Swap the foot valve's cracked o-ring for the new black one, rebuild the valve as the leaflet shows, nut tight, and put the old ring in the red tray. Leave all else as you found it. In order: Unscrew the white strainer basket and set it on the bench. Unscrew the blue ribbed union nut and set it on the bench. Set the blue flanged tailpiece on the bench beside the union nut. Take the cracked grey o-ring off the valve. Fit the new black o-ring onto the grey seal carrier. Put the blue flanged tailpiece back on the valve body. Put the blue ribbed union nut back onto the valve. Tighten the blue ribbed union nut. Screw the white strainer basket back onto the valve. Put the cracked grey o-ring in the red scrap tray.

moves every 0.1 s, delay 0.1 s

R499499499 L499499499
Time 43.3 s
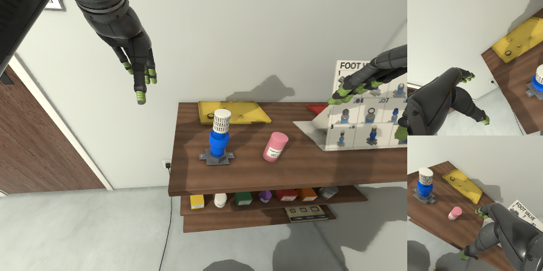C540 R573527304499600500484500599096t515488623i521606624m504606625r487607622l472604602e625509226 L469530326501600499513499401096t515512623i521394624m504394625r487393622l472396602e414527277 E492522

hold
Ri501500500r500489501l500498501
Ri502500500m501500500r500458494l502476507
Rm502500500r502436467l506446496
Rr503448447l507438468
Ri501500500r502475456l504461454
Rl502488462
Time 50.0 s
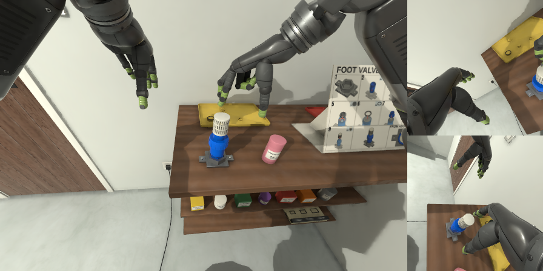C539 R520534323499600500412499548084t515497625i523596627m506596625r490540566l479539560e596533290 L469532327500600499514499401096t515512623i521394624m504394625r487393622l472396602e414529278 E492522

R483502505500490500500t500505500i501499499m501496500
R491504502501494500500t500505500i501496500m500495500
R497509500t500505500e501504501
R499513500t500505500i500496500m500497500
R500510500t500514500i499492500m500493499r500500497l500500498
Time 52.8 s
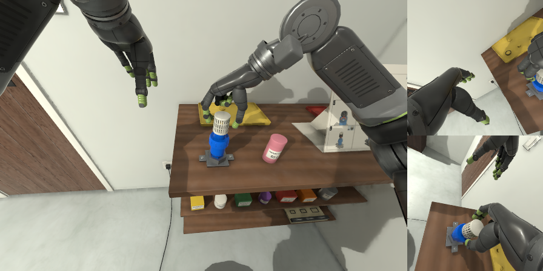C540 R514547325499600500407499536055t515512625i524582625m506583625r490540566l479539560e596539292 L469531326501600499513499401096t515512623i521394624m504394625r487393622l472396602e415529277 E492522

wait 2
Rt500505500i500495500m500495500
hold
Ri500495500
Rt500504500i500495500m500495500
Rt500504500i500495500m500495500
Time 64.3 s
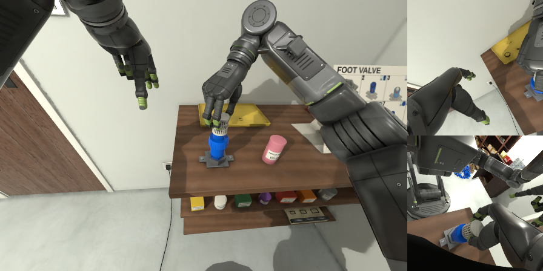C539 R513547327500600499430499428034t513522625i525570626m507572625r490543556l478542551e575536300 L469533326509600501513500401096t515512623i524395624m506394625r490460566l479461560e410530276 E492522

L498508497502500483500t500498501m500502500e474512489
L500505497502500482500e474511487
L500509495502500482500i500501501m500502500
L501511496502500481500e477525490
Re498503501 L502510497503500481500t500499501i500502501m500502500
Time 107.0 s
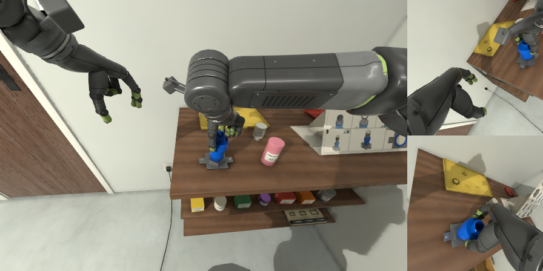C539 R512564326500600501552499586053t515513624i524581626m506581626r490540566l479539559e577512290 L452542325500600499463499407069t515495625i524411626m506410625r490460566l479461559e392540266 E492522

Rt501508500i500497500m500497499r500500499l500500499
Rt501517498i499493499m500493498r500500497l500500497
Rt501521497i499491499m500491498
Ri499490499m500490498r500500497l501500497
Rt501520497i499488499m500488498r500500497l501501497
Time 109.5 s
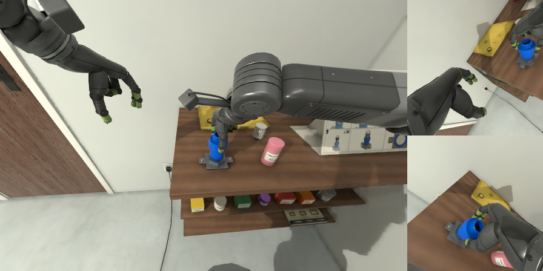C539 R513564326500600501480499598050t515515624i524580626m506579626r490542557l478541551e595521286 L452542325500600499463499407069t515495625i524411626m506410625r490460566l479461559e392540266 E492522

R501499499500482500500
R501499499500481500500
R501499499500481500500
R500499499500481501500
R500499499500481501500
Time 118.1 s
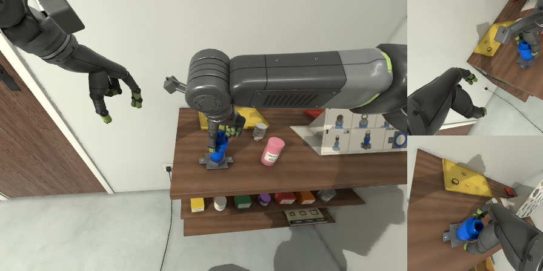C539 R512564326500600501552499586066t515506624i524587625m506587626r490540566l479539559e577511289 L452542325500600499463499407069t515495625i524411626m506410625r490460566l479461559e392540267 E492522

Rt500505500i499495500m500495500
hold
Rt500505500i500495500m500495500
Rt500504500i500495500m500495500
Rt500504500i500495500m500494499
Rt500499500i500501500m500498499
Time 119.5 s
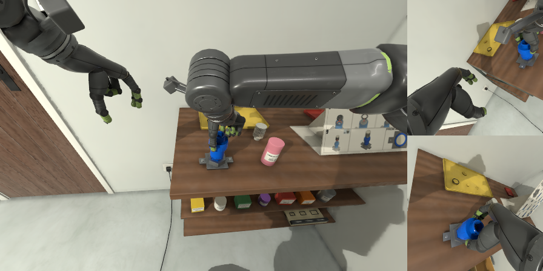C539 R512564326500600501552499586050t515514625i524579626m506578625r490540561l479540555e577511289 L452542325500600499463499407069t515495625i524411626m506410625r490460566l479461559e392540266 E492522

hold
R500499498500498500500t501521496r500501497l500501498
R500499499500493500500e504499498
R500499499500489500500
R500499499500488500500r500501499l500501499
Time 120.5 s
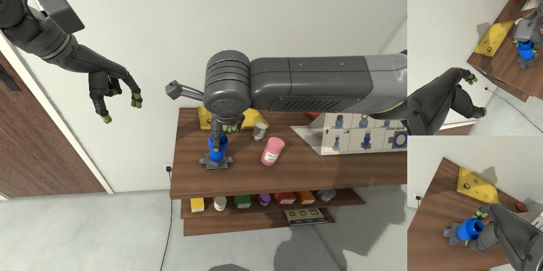C539 R513564326500600501522499598050t515514624i524579626m506579625r490542556l478542551e585513288 L452542325500600499463499407069t515495625i524411626m506410625r490460566l479461559e392540266 E492522

R500499498500484500500r499501499
R500499498500483500500
R500499498500483500500e515506496
R500499498500482501500
R500499499500482501500
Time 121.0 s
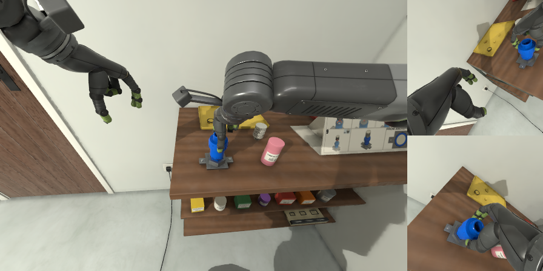C539 R513564326500600501493499600050t515514624i524580626m506579625r490543556l478542551e592517286 L452542325500600499463499407069t515495625i524411626m506410625r490460566l479461559e392540266 E492522

R500499499500481500500
R500499499500481500500
R500499499499481500500
R500499499499481500500
R500499499500480500500
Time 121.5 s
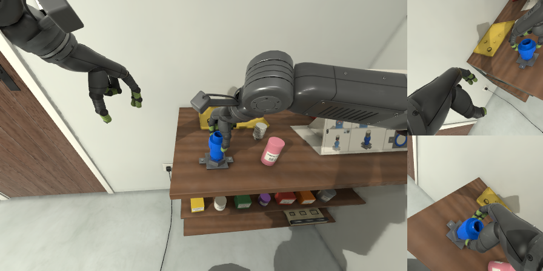C539 R513564326500600501461499592050t515514624i524579626m506579625r490543556l478542551e599522285 L452542325500600499463499407069t515495625i524411626m506410625r490460566l479461559e392540266 E492522

R500499499500480501500e510509497
R500499498500480501500
R500499498500480500500
R500499498500479500500
R500498499500479500500
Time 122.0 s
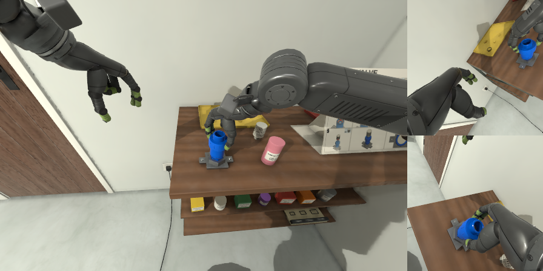C539 R513563326499600501431499572050t515514624i524579626m506579625r490543556l478542551e604527284 L452541325500600499463499407069t515495625i524411626m506410625r490460566l479461559e392540266 E492522

R501498499500479500500
R501498499500479500500
R501498499500479500500
R500499499500479500500
R500499499500479500500e496507506
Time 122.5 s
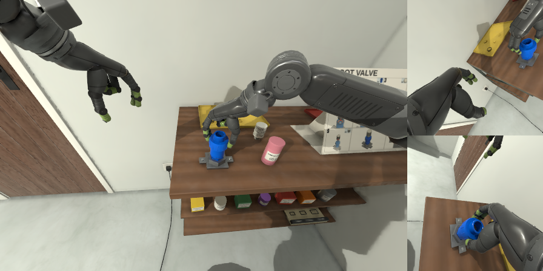C539 R514563326499600500410499543050t515514624i524579626m506579625r490543556l478542551e605533285 L452541324500600499463499407069t515495625i524411626m506410625r490460566l479461559e392540266 E492522

R500499499500479500500 Le500500500
R500499499500479500500
R500498498500479500500
R500499498500480500500
R499499499500480500500
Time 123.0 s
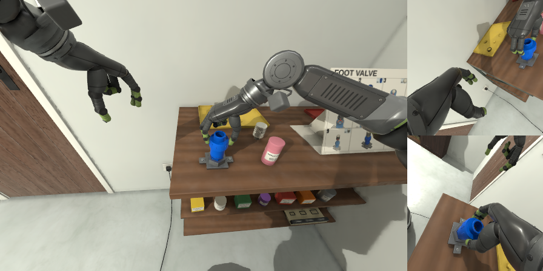C539 R514563327499600500400499508050t515514624i524579626m506579625r490543556l478542551e602535288 L452541324500600499462499407069t515495625i524411626m506410625r490460566l479461559e392540266 E492522

R499499499500480500500
R499499499500480500500
R500499498500481499500
R500499498500481499500
R500499499500482500500
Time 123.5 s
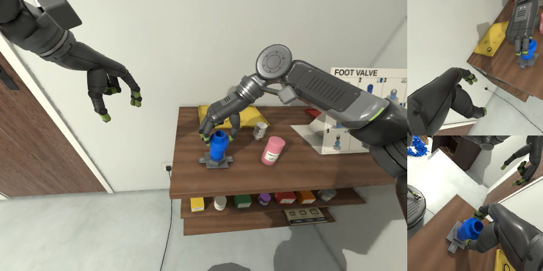C539 R514563327499600500403499475050t515514624i524579626m506578625r490543556l478542551e595538293 L452541324500600499463499407069t515495625i524411626m506410625r490460566l479461559e392540266 E492522

R500499499499482500500
R501498499500483500500
R500498499500483500500
R500498498500483500500e484499507
R500498498500484500500
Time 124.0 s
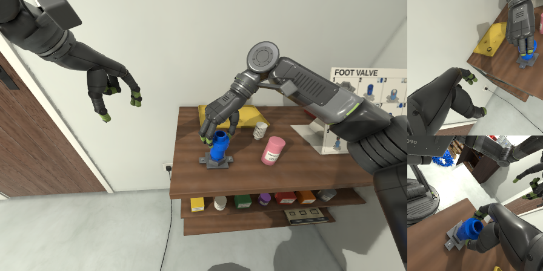C539 R514563327499600499415499447050t515514624i524579626m506578626r490543556l478542551e588540296 L452541324500600499463499407069t515495625i524411626m506410625r490460566l479461559e392540266 E492522

R500498498500485500500
R500499498500485500500
R500499498500486500500
R500498499500486500500
R500498499500487500500
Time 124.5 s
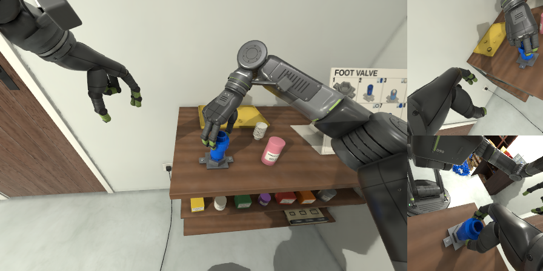C539 R514563327499600499432499427050t515513624i524579626m506578626r490543556l478542551e582540299 L452541324500600499463499407069t515495625i524411626m506410625r490460566l479461559e392540266 E492522

R500498499500488500500
R500498498500491500500
hold
hold
hold
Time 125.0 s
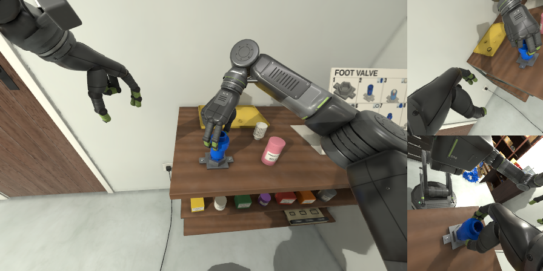C539 R513563327500600499441499419050t515513624i524579626m506578626r490543556l478542551e578540300 L452541324500600499463499407069t515495625i524411626m506410625r490460566l479461559e392540266 E492522

Rt503522497i498490498m500491498
hold
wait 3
Rt500511499i500495499m500495499
Rt499500500i500499500m500499500
Rt500499500i500501500m500501500
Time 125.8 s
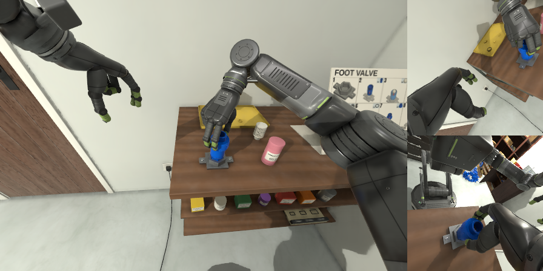C539 R514563327500600499441499419051t516513624i523579625m506578626r490543556l478542551e578540300 L452541324500600499463499407069t515495625i524411626m506410625r490460566l479461559e392540266 E492522

R501499499t500499500i500502500m500502500
Rt500499500i500503500m500503500
Rt500498500i500503500m500503500
Rt500494500i500506500m500508500r500500503l501498502
Rt500496500r500499503l500499502
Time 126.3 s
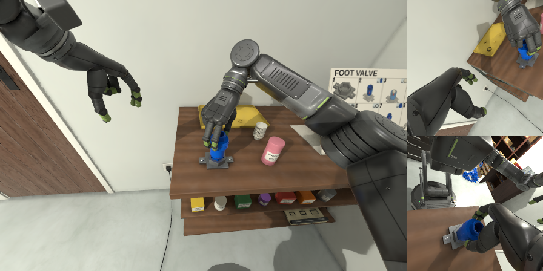C539 R514563327499600499441499419058t515510624i524583625m506582626r490543556l478542551e578540300 L452541324500600499463499407069t515495625i524411626m506410625r490460566l479461559e392540266 E492522

Rm500505500r500498507l500499504
Rr500499504l500499503
Rl501498505
Rr500500502l501499504
Rl501499504
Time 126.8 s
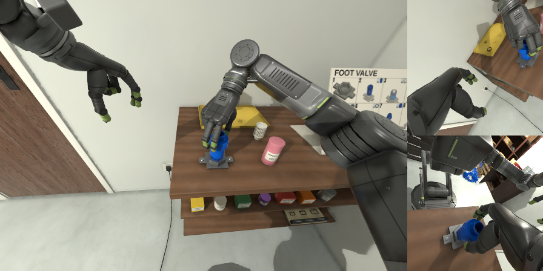C539 R514563328499600499441499419066t515506624i524587625m506588626r490541562l478539557e578540300 L452541324500600499463499407069t515495625i524411626m506410625r490460566l479461559e392540266 E492522

Rr500500502
Rr500500502
R500499499500502500500r500500502
R500499499500510500500e508497497
R500499499500519500500
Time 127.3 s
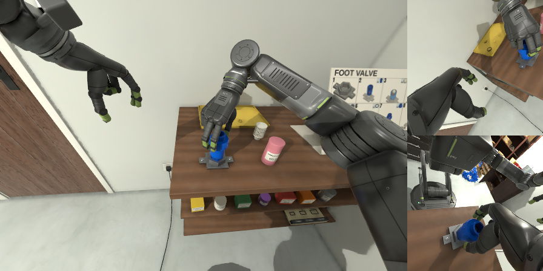C539 R514563328500600499437499422066t515506624i524587625m506588626r490541565l479539560e580540300 L452542325500600499462499407069t515495625i524411626m506410625r490460566l479461559e392540266 E492522

R501498499500526500500
R501499499500530500500
R501499499500533500500e528498488
R500499499500535500500
R500499499501537500500
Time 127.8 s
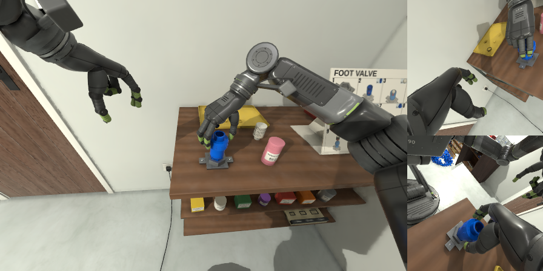C539 R514563327500600499406500465066t515506624i524587625m506588626r490541565l479539560e593539294 L452542325500600499463499407069t515495625i524411626m506410625r490460566l479461559e392540266 E492522

R500499499501539501500e526492483
R500499499500540501500
R501498499500542501500
R500500499500543500500
R500499499500544500500e508479487
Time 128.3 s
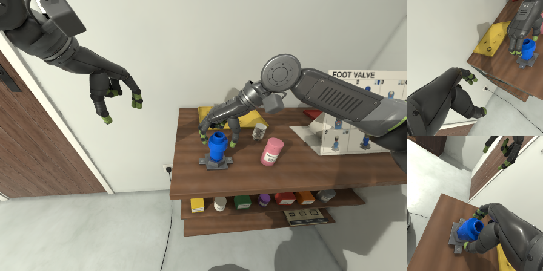C539 R514564327499600500406499534066t515506624i524587625m506588626r490541565l479539560e603534287 L452543325500600499463499407069t515495625i524411626m506410625r490460566l479461559e392541267 E492522

R499498498500543500500 Le501502502
R500497498500544501500e494475494
R500500499500544500500
R499496500501542500500
R499499498500541500500e475476504
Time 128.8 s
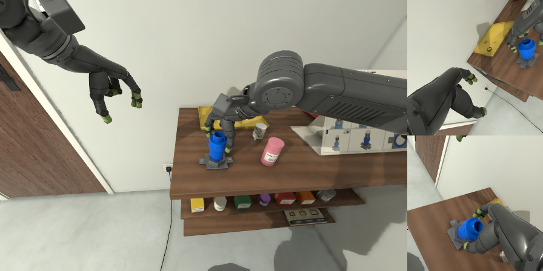C539 R513564327499600501454499589066t515506624i524587625m506588626r490541565l479539560e600522284 L452542325500600499463499407069t515495625i524411626m506410625r490460566l479461559e392540266 E492522

R500499499500541500500
R500498500500540500500
R500498500500537500500
R500499498500534500500e467484506
R500499498500532499500
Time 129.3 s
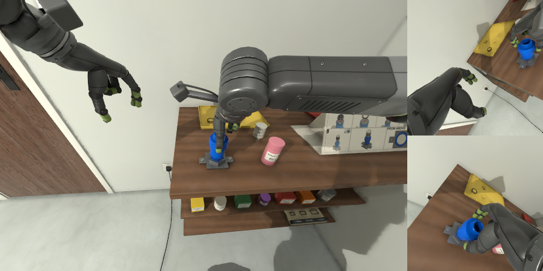C539 R513563326499600501519499598066t515506624i524587625m506588626r490541565l479539560e586512286 L452542325500600499463499407069t515495625i524411626m506410625r490460566l479461559e392540266 E492522

R500498499500530499500
R500499499500526500500
R500500499500516500500
hold
hold
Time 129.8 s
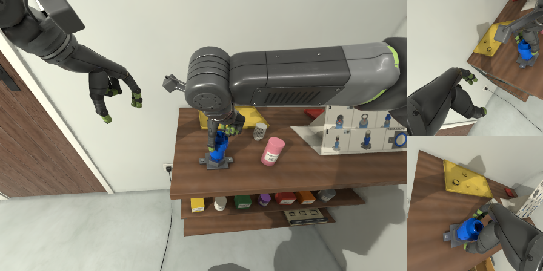C539 R512564326500600501552499585066t515506624i524587625m506588626r490541565l479539560e576509288 L452542325500600499463499407069t515495625i524411626m506410625r490460566l479461559e392540266 E492522

hold
Rt500505500i500495500m500495500
hold
Ri500495500m500495500
Rt500504500i500495500m500495500
Rt500504500i500495500m500495500
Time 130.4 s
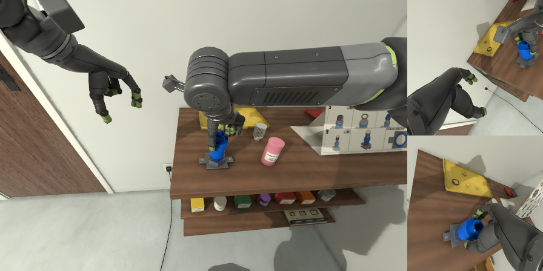C539 R512564327500600501552499586056t515511624i524582625m506582626r490541565l479539560e576509288 L452542325500600499463499407069t515495625i524411626m506410625r490460566l479461559e392540266 E492522

Rt500504500i501500500m500494499
Rt500502500i500499500m500498499
Rt500510499i499495500m500495499r500500499l500501498
Rt501518498i499491499m500492498r500500497l501500497
Rt501521497i499490499m500490498
Rt501521497i499489499m500489498r500500497l501500497
Rr500500497
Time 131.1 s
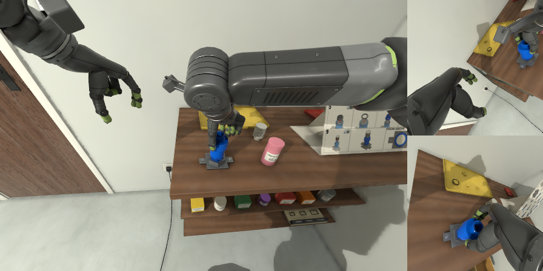C539 R512564326500600501552499586051t515514624i524579625m506579625r490541563l479539556e576509288 L452542325500600499463499407069t515495625i524411626m506410625r490460566l479461559e392540266 E492522

Rl500500498
Rm500489497r500501497l500500498
hold
R500498499500499500500t501521496r500501497l500501498
R500498498500496500500
R500499498500492500500
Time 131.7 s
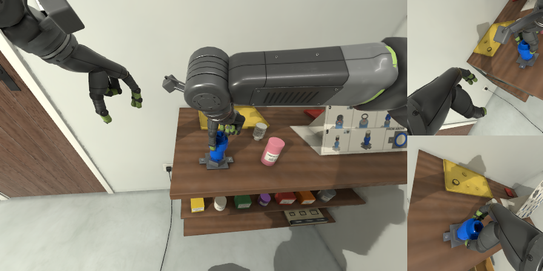C539 R512564326501600501550499587050t516514624i524579626m506579625r490541558l479540553e577509288 L452542325500600499463499407069t515495625i524411626m506410625r490460566l479461559e392540266 E492522

R501499498500489500500i499489498r500501498l500501499
R501499499500487500500e512502497
R501499499500486501500
R501499499500486501500
R500499499500485500500
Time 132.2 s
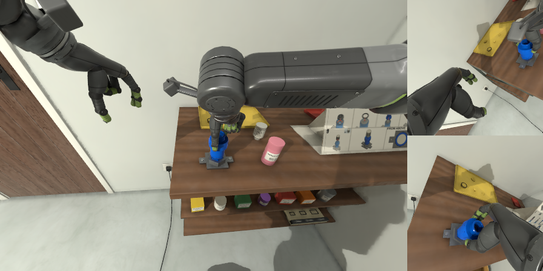C539 R512563326500600501530499595050t516514624i524579625m506579625r490542556l478541552e583510287 L452542325500600499463499407069t515495625i524411626m506410625r490460566l479461559e392540266 E492522

R500498499500484500500
R500498499500484500500
R500498499500484500500
R500498499500483500500
R501499499500483501500e515507496
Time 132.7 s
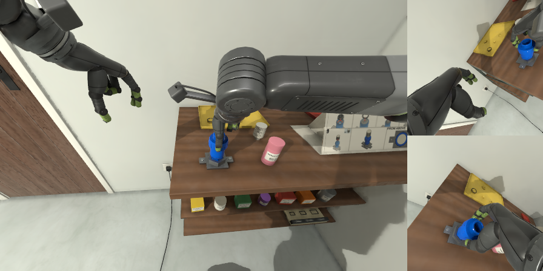C539 R512563326500600501502499600050t516514624i524579625m506579625r490542556l478541552e589514286 L452542325500600499463499407069t515495625i524411626m506410625r490460566l479461559e392540266 E492522

R501499499500482501500
R501499498500482500500
R500499498500481500500
R500499499500481500500
R500499499500480500500
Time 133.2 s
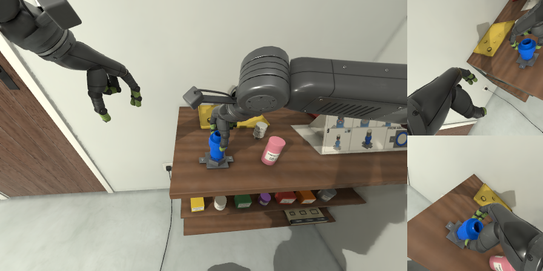C539 R513563326500600501470499596050t516514624i524579625m506579625r490542556l478541552e597518284 L452541324500600499463499407069t515495625i524411626m506410625r490460566l479461559e392540266 E492522

R500498498500480500500
R500498498500480501500t499521497m500490498r500501499l500501499
R500498498500480501500e510510498
R500498499500480500500
R500498499500479500500
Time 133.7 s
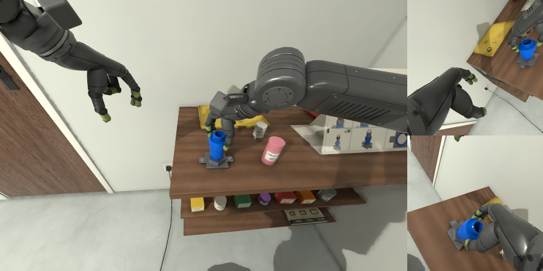C539 R513563326499600501439499580050t515513624i524579625m506579625r490543556l478542551e602524283 L452541325500600499462499407069t515495625i524411626m506410625r490460566l479461559e392540266 E492522

R500498499500479500500
R501498499500479500500
R500499499500479500500
R501499499500479500500
R501498499500479500500
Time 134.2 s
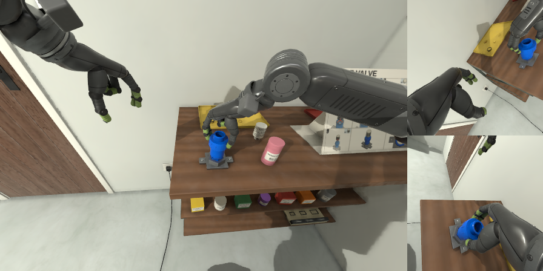C539 R513563326499600501415499552050t514513624i524579625m506579625r490543556l478542551e604530285 L452542325500600499463499407069t515495625i524411626m506410625r490460566l479461559e392540266 E492522

R500498499500479500500e497508505
R500498499500479500500
R500498499500479500500
R500499499500479500500t502521497
R500499500500480500500
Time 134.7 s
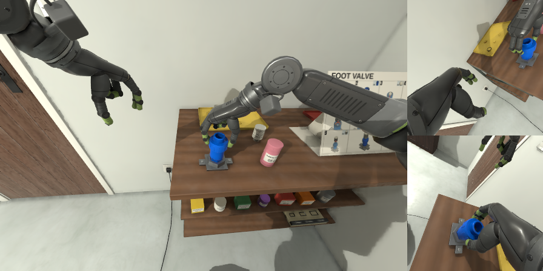C538 R514564328499600500402499519050t514513624i524579625m506579625r490543556l478542551e602536288 L452543326500600499463499407069t515495625i524411626m506410625r490460566l479461559e392541267 E492522

R500499499500480500500
R500499499499480500500
R500499498499480500500e488504509
R500498498500481500500
R500498498500481500500
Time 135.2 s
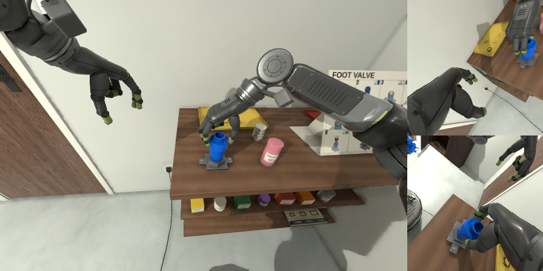C539 R514563327499600499401499485050t515513624i524579625m506579625r490543556l478542551e597538292 L452542325500600499463499407069t515495625i524411626m506410625r490460566l479461559e392540266 E492522

R500498499500481500500
R500499499500482500500
R500499499500482500500
R500499499500483500500
R500499499500483500500e485499507
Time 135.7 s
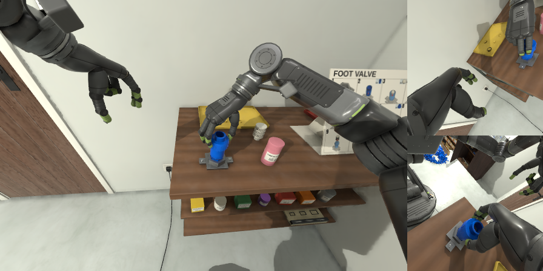C539 R514563328499600499411499454050t515513624i524579625m506579625r490543556l478542551e590540296 L452542325500600499463499407069t515495625i524411626m506410625r490460566l479461559e392540266 E492522

R500498499500484500500
R500498499500484500500
R500498499500485500500
R500498498500486500500
R500498498500486500500
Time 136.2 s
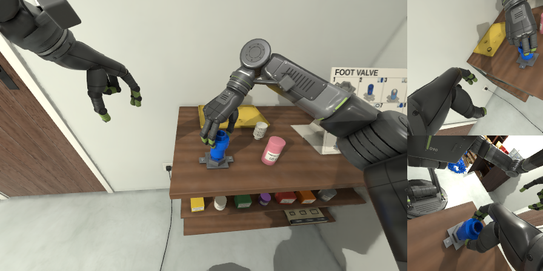C539 R514562327500600499426499432050t515513624i524579625m506579625r490543556l478542551e584539298 L452541324500600499463499407069t515495625i524411626m506410625r490460566l479461559e392540266 E492522

R500498498500487500500
R501499498500488500500
R501499498500489500500
R501499499500493500500
hold
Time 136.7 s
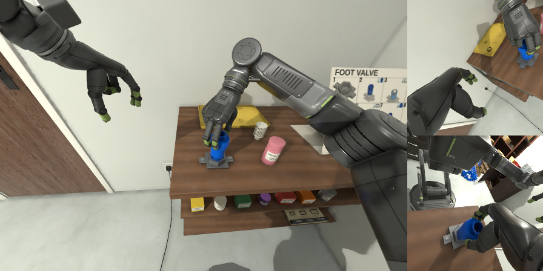C539 R514562327500600499441499419050t515513624i524579625m506578625r490543556l478542551e579539300 L452541324500600499462499407069t515495625i524411626m506410625r490460566l479461559e392540266 E492522

hold
hold
hold
Rt500522496
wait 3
R500498498
hold
R500497498500499500500
hold
R500496498
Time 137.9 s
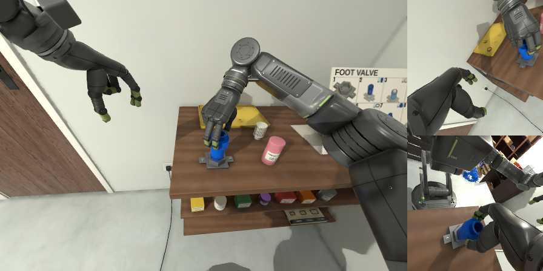C539 R514562327500600499441499419050t515513624i524579625m506579625r490543556l478542551e578539300 L452541324500600499463499407069t515495625i524411626m506410625r490460566l479461559e392540266 E492522

R500495498
R500499499
R500501499
hold
hold
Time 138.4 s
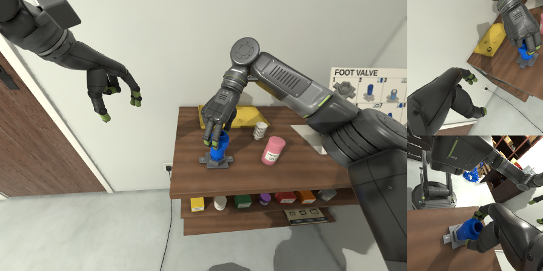C539 R514562327500600499441499419050t515513624i524579625m506579625r490543556l478542551e578539300 L452541324500600499462499407069t515495625i524411626m506410625r490460566l479461559e392540266 E492522

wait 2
Rt500517498i499492499m500492499
Rt500506500i500497500m500497500
Rt500499500i500501500m500501500
Rt500499500i500501500
Rt500499500i500502500m500502500
Rt500498500i500502500m500502500
Rt500496500i500505500m500505500r500499501l500500501
Rt500494500i500506500m500507500r500498504l500498504
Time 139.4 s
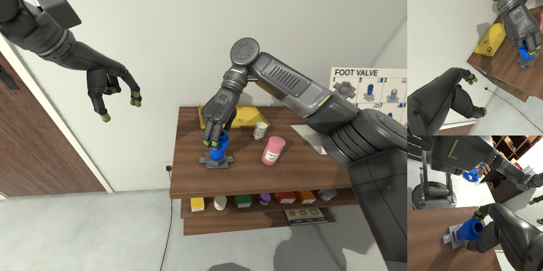C539 R514562327500600499441499419056t515510625i524581625m506581626r490543556l478542551e578539300 L452541324500600499463499407069t515495625i524411626m506410625r490460566l479461559e392540266 E492522

Rt500496500l500499503
Rt500498500r500498507l500499504
Rr500499505
Rt500501500r500500504l501498504
Rm501500500r500500502
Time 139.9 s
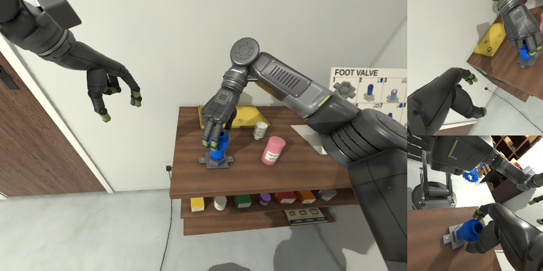C539 R514562327500600499441499419067t515506625i524587625m506588626r490540563l478540556e578539300 L452541324500600499463499407069t515495625i524411626m506410625r490460566l479461559e392540266 E492522

Rr500500502l501499503
Rr500500502
hold
R500499499500505500500l500500501
R500499499500514500500
R501499499500523500500
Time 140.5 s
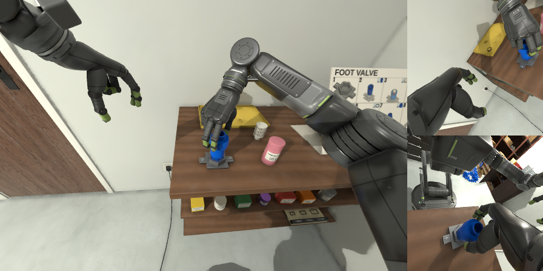C539 R514562327500600499438499422066t515506625i524587625m507588626r490540566l479539559e580539299 L452541324500600499463499407069t515495625i524411626m506410625r490460566l479461559e392540266 E492522

R501498499500528500500
R501498499500531500500e528498489
R500499499500534501500
R500499499500536501500
R501498499501539501500
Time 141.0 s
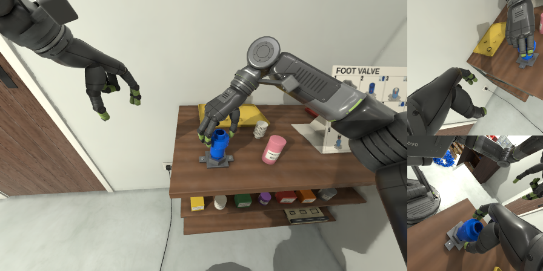C539 R514561326500600499407499463066t515506625i524587625m507588626r490540566l479539560e594538293 L452540324500600499463499407069t515495625i524411626m506410625r490460566l479461559e392539266 E492522

R501498498501540500500e525490482
R501498498500541500500
R500498499500542500500
R499500499500542501500e511483487
R499499500500543501500
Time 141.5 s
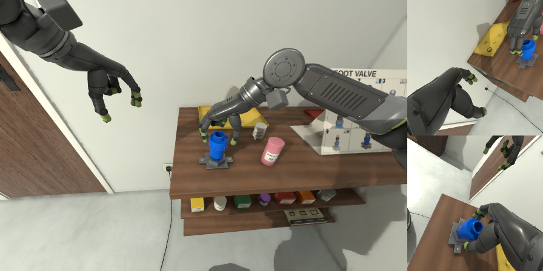C539 R514563327500600500405500532066t515506625i524587625m507588626r490540566l479539560e604533286 L452542325500600499462499407069t515495625i524411626m506410625r490460566l479461559e392540267 E492522

R499498499500544500500
R500499498500544500500
R499499498500544500500e485475500
R499499499500543500500
R499498499501542500500
